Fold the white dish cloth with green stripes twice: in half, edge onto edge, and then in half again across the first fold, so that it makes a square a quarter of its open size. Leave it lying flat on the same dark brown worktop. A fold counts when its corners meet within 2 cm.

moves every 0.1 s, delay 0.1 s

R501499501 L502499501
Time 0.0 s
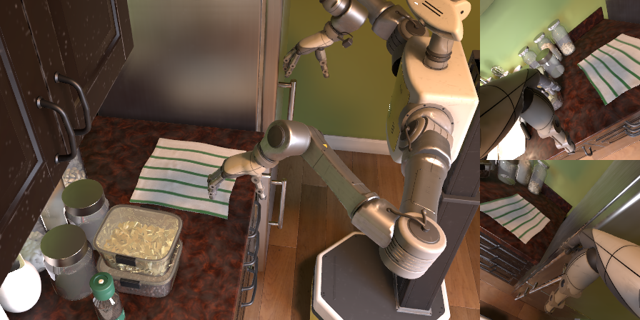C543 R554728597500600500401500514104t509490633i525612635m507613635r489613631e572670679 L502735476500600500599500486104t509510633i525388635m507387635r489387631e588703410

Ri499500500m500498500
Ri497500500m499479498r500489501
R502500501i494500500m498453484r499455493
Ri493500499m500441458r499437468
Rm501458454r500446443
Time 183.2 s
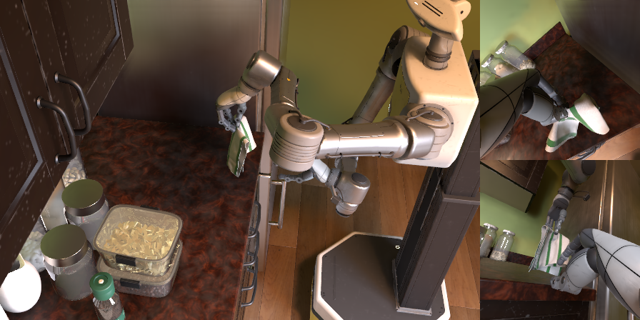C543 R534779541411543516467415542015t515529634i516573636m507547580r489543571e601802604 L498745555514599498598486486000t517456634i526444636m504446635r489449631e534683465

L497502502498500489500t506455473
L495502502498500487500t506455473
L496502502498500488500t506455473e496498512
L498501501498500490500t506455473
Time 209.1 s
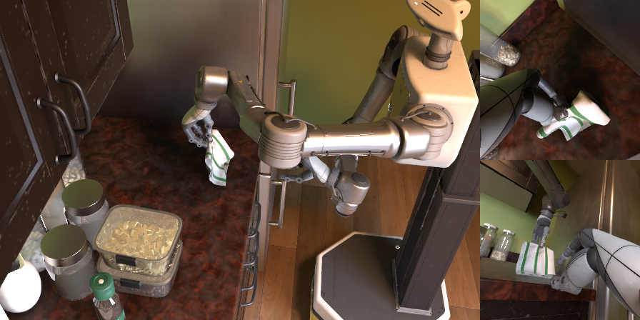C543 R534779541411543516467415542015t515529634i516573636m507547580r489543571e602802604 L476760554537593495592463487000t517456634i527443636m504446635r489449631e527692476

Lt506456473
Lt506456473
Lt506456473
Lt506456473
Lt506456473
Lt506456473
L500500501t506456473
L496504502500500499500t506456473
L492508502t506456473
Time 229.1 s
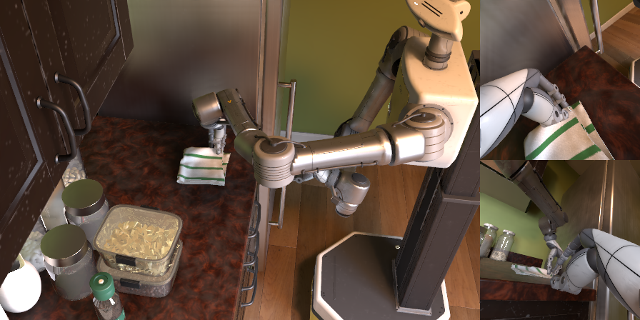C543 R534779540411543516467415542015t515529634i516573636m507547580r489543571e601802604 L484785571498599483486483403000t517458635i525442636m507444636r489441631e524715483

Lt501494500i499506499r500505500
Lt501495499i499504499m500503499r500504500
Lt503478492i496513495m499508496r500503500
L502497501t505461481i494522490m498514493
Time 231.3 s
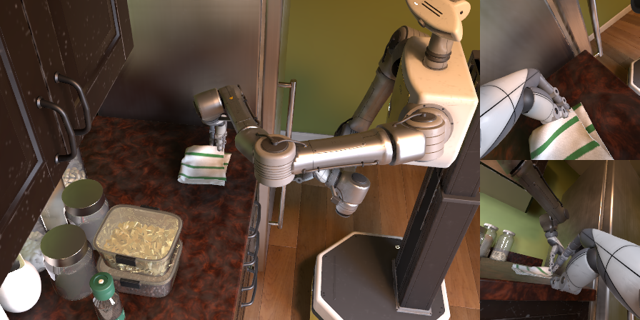C543 R534779541411543516467415542015t515529634i516573636m507547580r489543571e601802604 L486781571498599483486483403000t517456635i526445636m507447636r489449632e524713482

L506502500t507453472
L506503500t507453472e500500500
L505504500t507453472e501500498
L504503500t507453472
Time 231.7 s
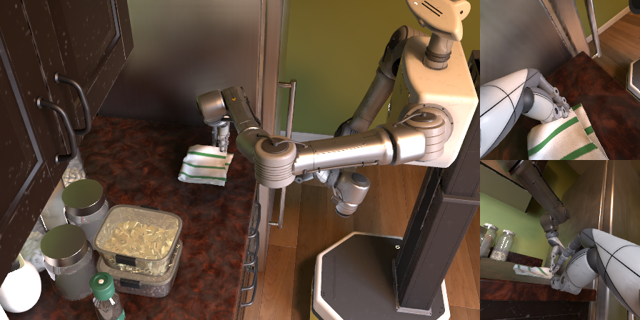C543 R534779541411543516467415542015t515529634i516573636m507547580r489543571e601802604 L488782571498599483486483403000t517456635i526445636m507447636r489449632e524713481

Lt507453472
Lt507453472
L501499501t507453472
Lt507453472
L501499500500501500500t507453472
L500500499500503500500t507453472
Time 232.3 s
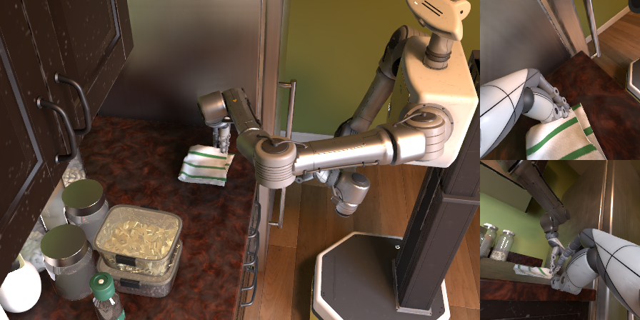C543 R534779541411543516467415542015t515529634i516573636m507547580r489543571e601802604 L488783571498599483486483403000t517456635i526445636m507447636r489449632e525713480

L500500498500504500500t507453472
L500500498500504500500t507453472
L499500497500504500500t507453472
L499501497500504500500t507453472
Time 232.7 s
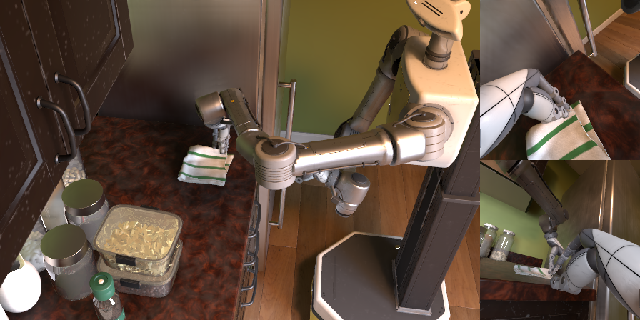C543 R534779541411543516467415542015t515529634i516573636m507547580r489543571e601802604 L487784570497599483480483403000t517456635i526445636m507447636r489449632e525714480

L499500498500503500500t507453472
Lt507453472
Lt507453472
Lt507453472
Lt507453472
Lt507453472
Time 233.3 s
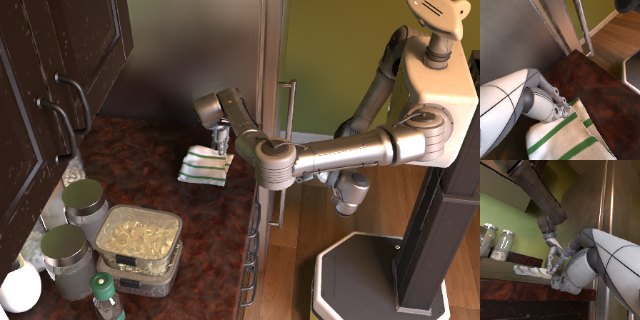C543 R534779541411543516467415542015t515529634i516573636m507547580r489543571e601802604 L487784569497599484477483404000t517456635i526445636m507447636r489449632e525715480

L499499501t507453472
L497499501t507453472
L496499502t507453472
L496500502500501501500t507453472
L497499502t507453472
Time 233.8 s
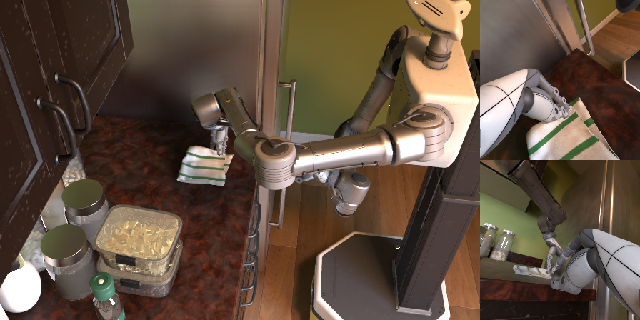C543 R534779541411543516467415542015t515529634i516573636m507547580r489543571e601802604 L486784569497599484477483404000t517456635i526445636m507447636r489449632e524715481

L498499501t507453472
Lt507453472
Lt507453472
Lt507453472
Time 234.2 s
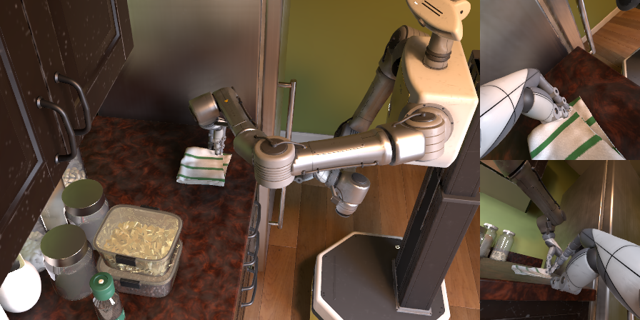C543 R534779541411543516467415542015t515529634i516573636m507547580r489543571e601802604 L484784569496599484476483404000t517456635i526445636m507447636r489449632e524715482

Lt507453472
Lt506457475i493525487m499513492r500498500
L502499502t502476488i496510495m500501496r500491501
Lt499504497i500489500m500488498r500485501
L503499503t497517499i500483499m501481500r500483500
L503499503t497520500i500482498m500482500
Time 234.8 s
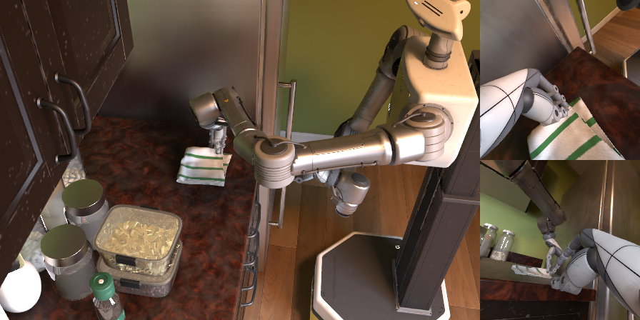C543 R534779541411543516467415542015t515529634i516573636m507547580r489543571e601802604 L484784569496599484476483404000t518455633i525439636m506441634r489438632e524715482

L502499503i500488499m500488501r500491499
L502498502t499505500i500496500m500496500
L502497502t500500501i500501501
L501493502
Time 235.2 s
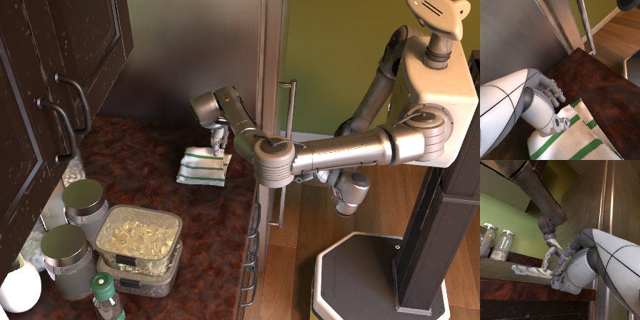C543 R534779541411543516467415542015t515529634i516573636m507547580r489543571e601802604 L484784570496599484476483404032t515474633i525425635m506426635r489427631e524715483

L501485501
L499477499500498500500t500499500
L497473497500496500500e500484497
L495476494501492500500e501486493
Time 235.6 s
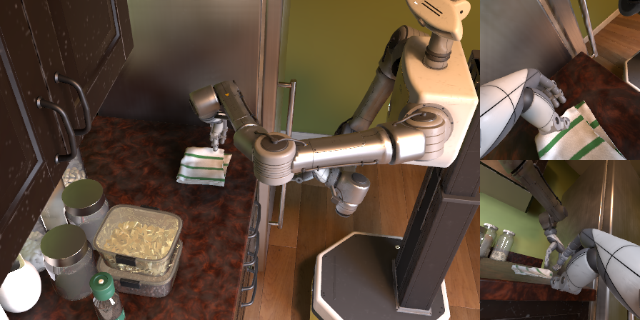C543 R534779541411543516467415542015t515529634i516573636m507547580r489543571e601802604 L484777570496599484478483404030t515472634i525426636m506426635r489426631e524712482

L491484491503486500500e503492486
Re498502500 L489492489504482501500e504496483
L489494489504482501500
L489495489504482501500
